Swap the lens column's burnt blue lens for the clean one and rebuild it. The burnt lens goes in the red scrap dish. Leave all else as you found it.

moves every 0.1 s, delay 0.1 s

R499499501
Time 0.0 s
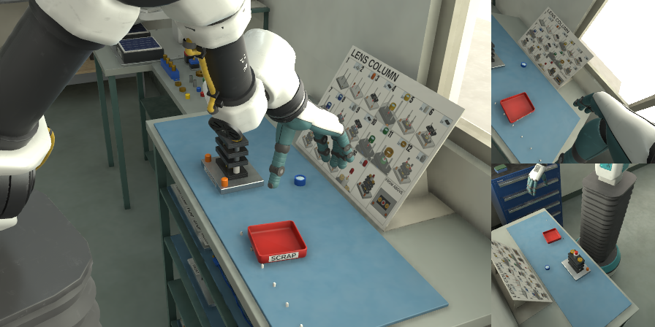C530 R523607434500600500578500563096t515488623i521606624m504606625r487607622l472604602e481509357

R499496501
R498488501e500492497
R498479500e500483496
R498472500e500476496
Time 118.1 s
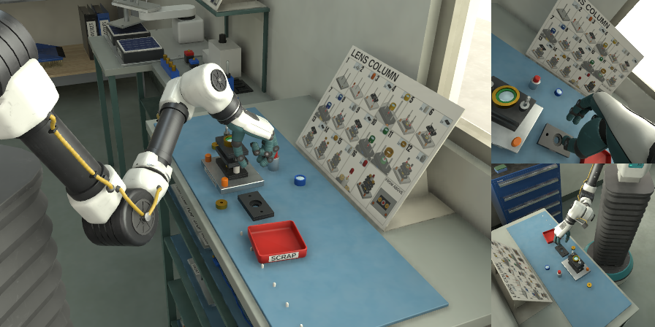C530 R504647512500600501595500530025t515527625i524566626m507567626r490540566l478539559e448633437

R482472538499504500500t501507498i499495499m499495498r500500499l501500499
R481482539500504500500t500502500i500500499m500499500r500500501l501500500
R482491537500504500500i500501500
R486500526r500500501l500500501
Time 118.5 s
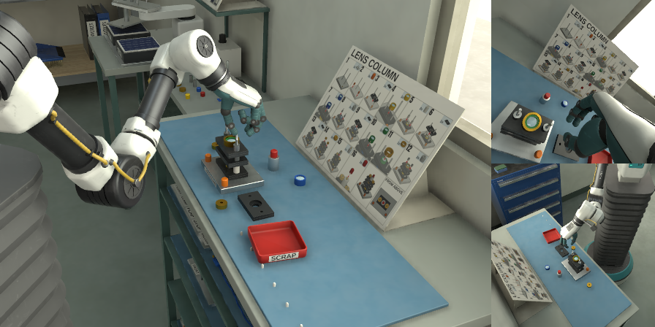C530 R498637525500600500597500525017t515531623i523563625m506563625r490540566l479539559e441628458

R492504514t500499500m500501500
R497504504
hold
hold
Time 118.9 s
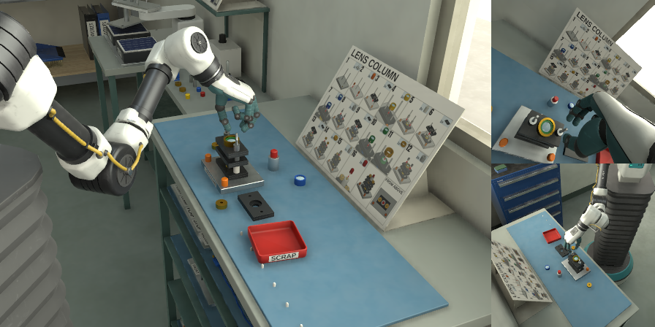C530 R495639533500600500597500523021t515529624i524565625m507565625r490540566l479539560e436626464

hold
hold
R498503499500501499500
R498509499
R498515498
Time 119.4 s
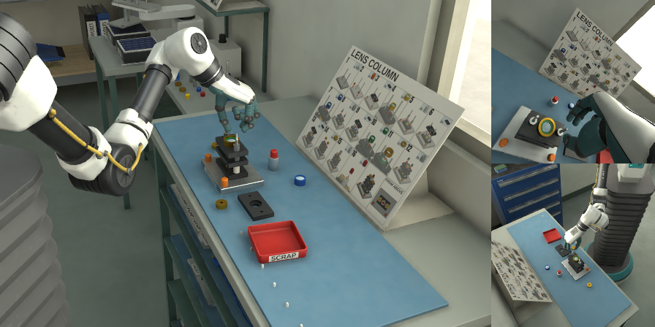C530 R495639533500600500597500522021t515529624i524565625m507565625r490540566l479539560e436626464

R499517499
R499518499
R499517499t500505500i500496500m500495500
R498512499
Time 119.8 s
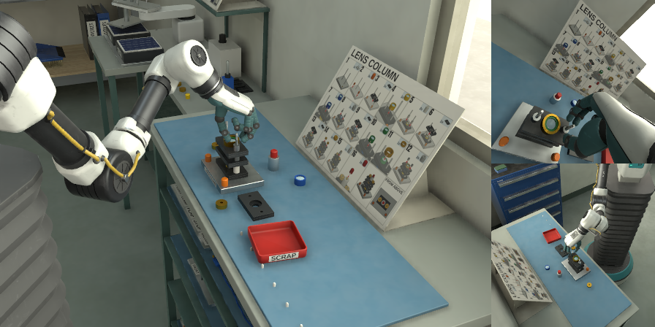C530 R495647533500600500598500522021t515529624i524565625m507565625r490540566l479539560e435628462

R498508499i500496500m500495500
Rt500504500i500496500m500494500
R499500500t500504500i500496500m500497500
Ri500501500m500500499
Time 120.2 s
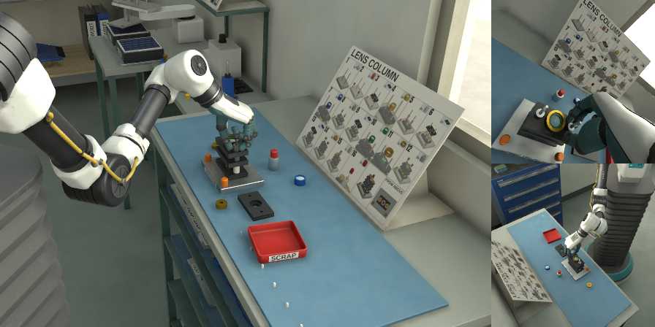C530 R495651533501600500598500522011t515534624i524560625m507559626r490540566l479539560e434629460

Rt500501500i500499500m500498499
Rt501505498i499497499m499495498r500500498l500500499
Rt501507497i499495498m499494498r500500497l501500497
Rt501508498i499495499m500494498
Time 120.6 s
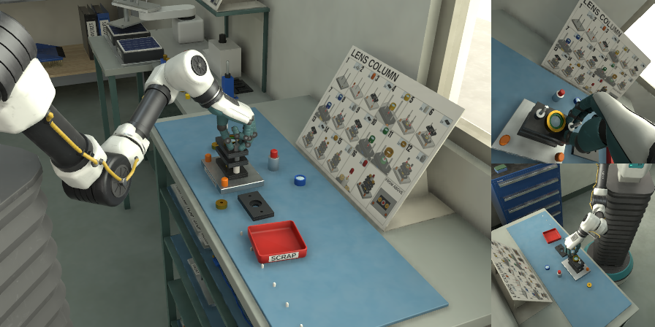C530 R495651533500600500598500522008t515536624i524559626m506558626r490540566l479539559e434629461

Rr500500497l501501497
R498496499r500500497l501500497
R498493499
R498488499i499496498r500500497l500500498
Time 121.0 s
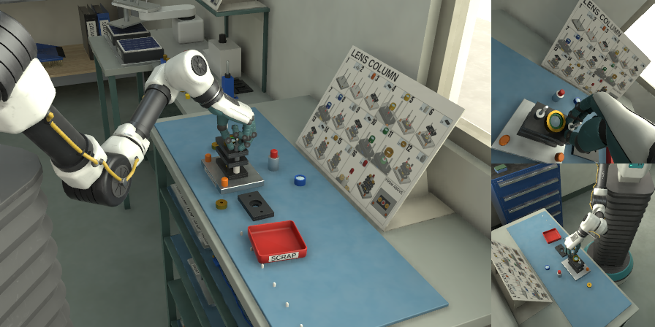C530 R495651533500600500598500522007t515536624i524558626m507557626r490540562l479540556e434629460

R499481500
R499472500
R498470499r500501498l500501498
R498476499
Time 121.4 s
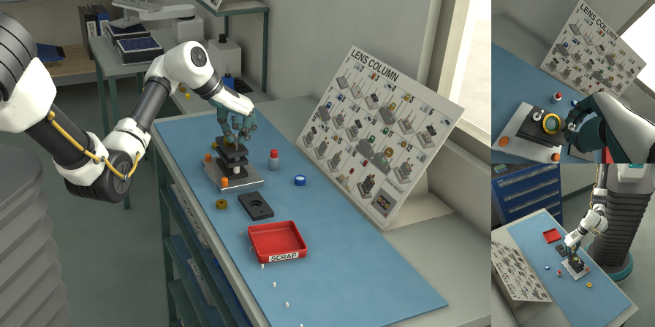C530 R495644533500600500598500522007t515536624i524558625m507557626r490540560l479540554e435627462

R499485499
R499492500t500507497r500501498l500501499
hold
hold
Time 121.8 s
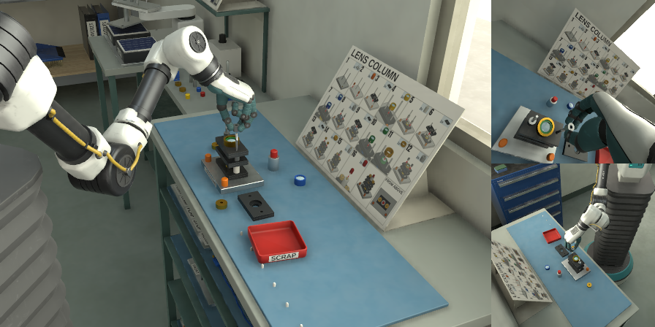C530 R495638533501600500598499522007t515536624i524558625m507557626r490541558l479541552e436626465

hold
R501496498500499500500
R505495497500497500500
R515497493500495500500
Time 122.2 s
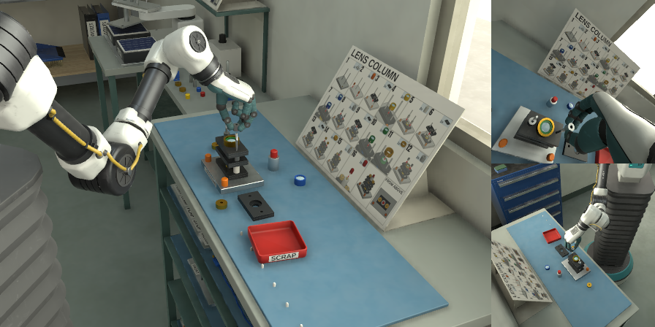C530 R495638533500600500597500522007t515536624i524558625m507557626r490542557l478541551e436626465

R526503488500492500500
R535512484500490500500
R539519483501488500500
R537528484501488500500
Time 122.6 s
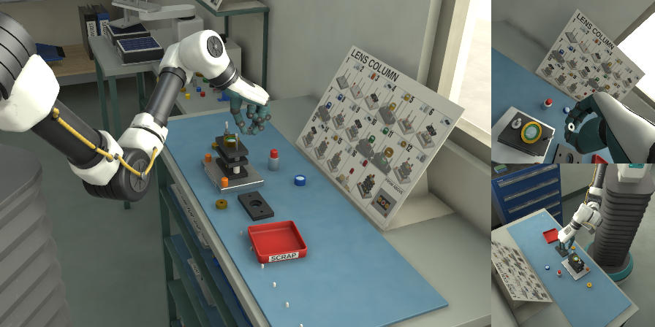C530 R505639529500600500595500532007t515536624i524558625m507557626r490542557l478541551e445626458

R531533487501488500500t501509497m499495498r499501499
R522539490500488500500t501510497i499495499
R515541492500488499500t501511497m499494498
R509539495501490499500
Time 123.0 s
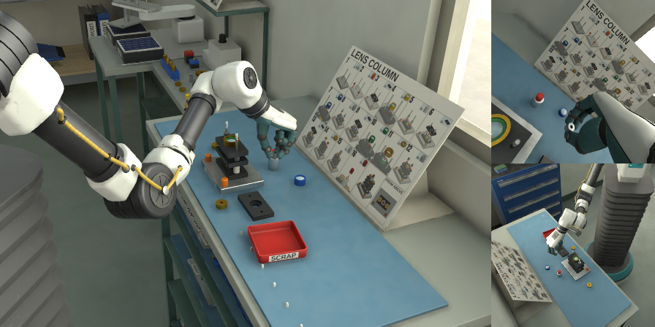C530 R518653524500600500588500548006t515536624i524558625m506557626r490542556l478541551e456627446

R504536497501491500500t501510497
R501528499501494500500
R500522499500496499500
R499514499t501508497m500496497
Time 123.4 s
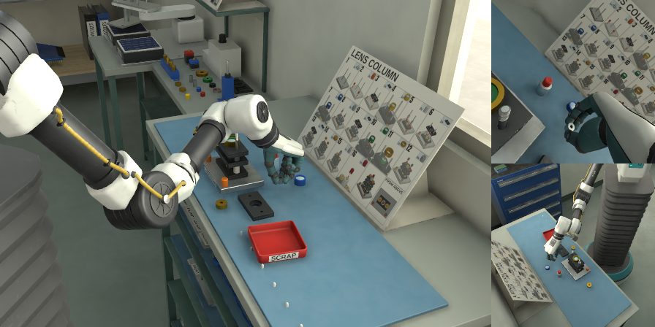C530 R521668522499600500581500558006t515537624i524558626m506556626r489543556l478541551e456628441

R498508499t500505499i499497499m500497499
R498503500t500502500i500499500m500499500
Rt500499500i500501500m500501500
Rt500498500i500503500m500503500
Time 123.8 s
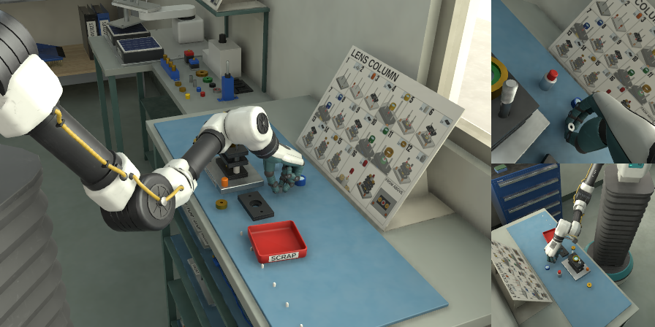C530 R521672522500600500580500559006t515536624i524558626m506557626r489543556l478541551e455629441

Rt500496500i500505500m500505500
Rt500492500i500508500m500510500r500500503l500499502
Rt500494500i500505500m500507500r500499504l501498505
Rr500498507l500499504
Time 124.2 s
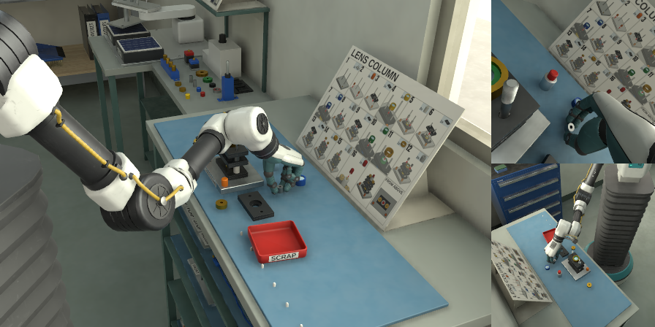C530 R521673522501600500580500559017t515531624i524564626m506562626r490542557l478541552e455629441

Rr500499504
Rm500499499r500501503l500500502
Rr500500502
hold
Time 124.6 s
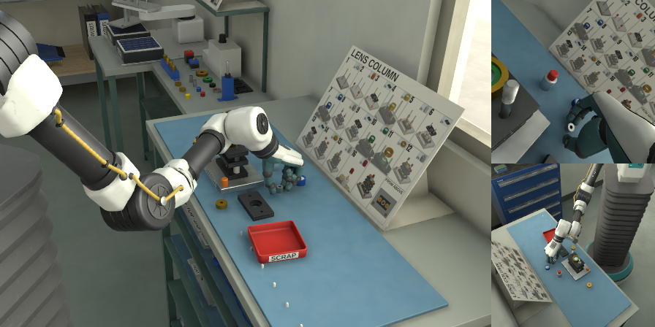C530 R521673522500600500580500559023t515528624i524566626m506566625r490541563l478540556e455629441

Rr500500502l501500502
Rr500500502
hold
Rr500499501l500500501
R499494499l500499501
R499488499
R498477500t501503500i500498500m500499500
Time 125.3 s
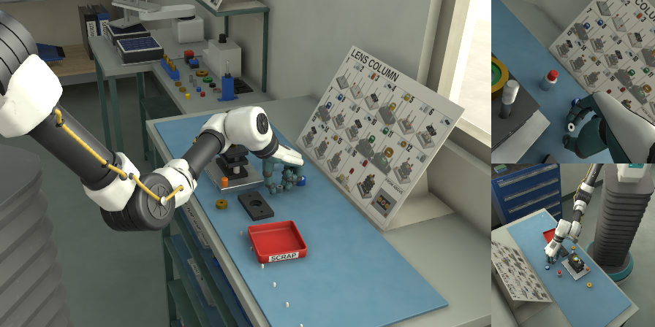C530 R521672522500600500580500559023t515528624i524566626m506565625r490540566l478539559e455629441

R497463501500501500500t501507498i499495499m500497499r500500498l501500498
R494453504500502500500t500502500i500498500m500499500r500500499l501500500
R489450508500502500500t500498501i500501500r501500500
R483453512500502500500t500497501r500500501l500500501
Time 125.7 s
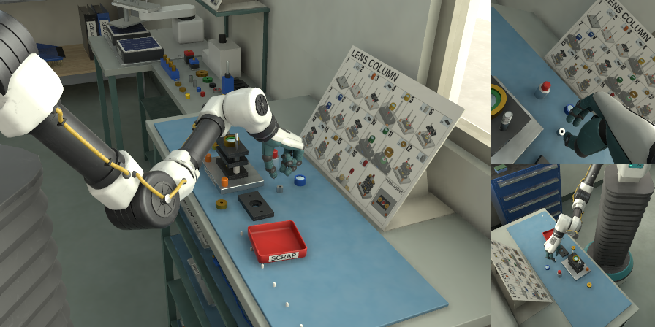C530 R520660523501600501581499558016t515532623i523563625m506563624r490540565l479539559e457627442

R478456517500502500500i500501500
R472462521499502501500
R466467525499503500500
R462474528500503500500
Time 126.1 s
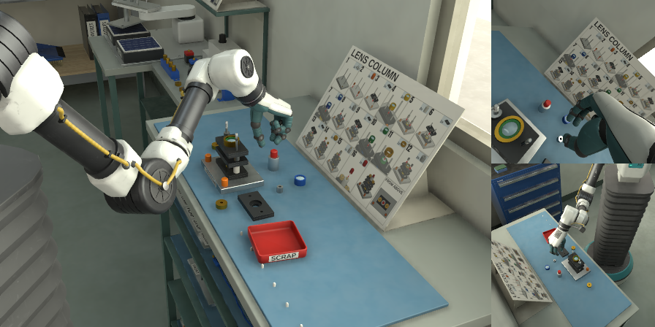C530 R512643529500600501583499556020t515529624i524565625m506564625r490540566l479539559e454626451

R459481532500502500500
R459489532500502500500
R461497529500502500500
R470504522500502500500
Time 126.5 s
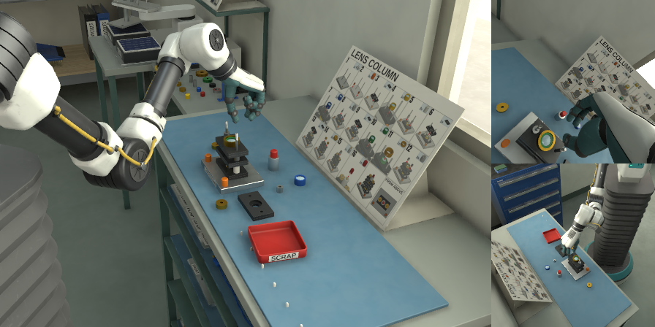C530 R499636540500600500585500553020t515529624i524565625m506564625r490540566l479539560e441623466

R482508513
R492508505
R497505500
hold
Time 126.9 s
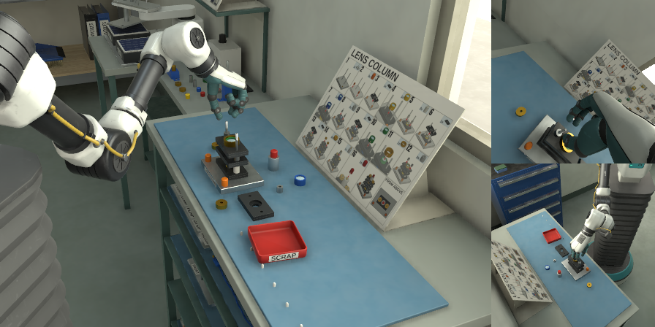C530 R489638548500600500586500551020t515529624i524565625m506564625r490540566l479539560e433622471

hold
hold
R499502499
R499508499
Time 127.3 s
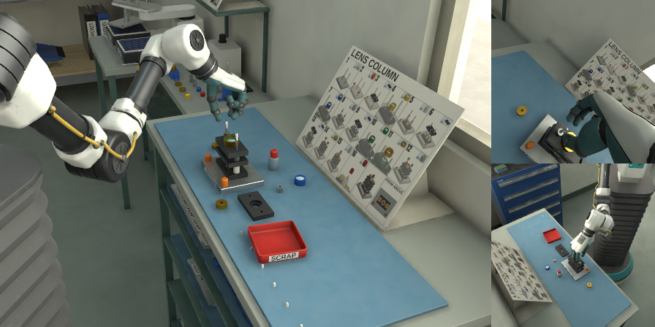C530 R489639548500600500586500551020t515529624i524565625m506564625r490540566l479539560e433622470

R499514498
R499517499
R499517499
R499517499t500505500i500495500m501496500
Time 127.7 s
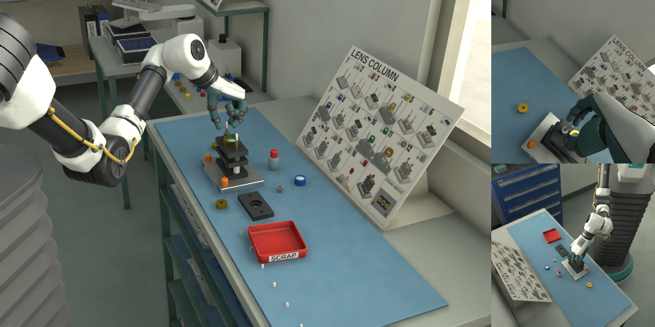C530 R489645548500600500586500551020t515529624i524565625m506564625r490540566l479539560e432624469

R499512499
R499507499t500505500i500495500m500496500
R498502500t500505500i500494500m500496500
Ri500494500m500496500
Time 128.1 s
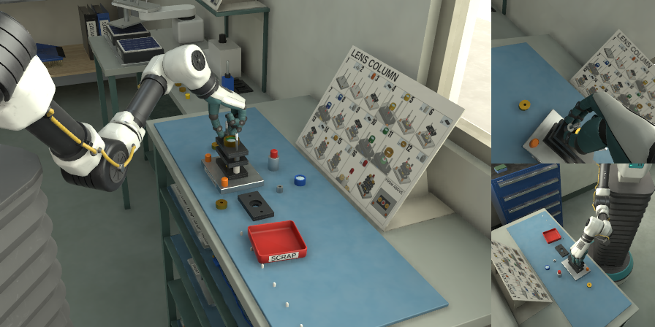C530 R489650548500600500586500551011t515534624i524560626m506560625r490540566l479539560e432625467

Rt500499500i500499500m500496501
Rt500504499i499498499m500499500
R499499499t501509497i499496498m499498498r500500498l500501498
Rt501513496i499493498m499496497r500500497l501500497
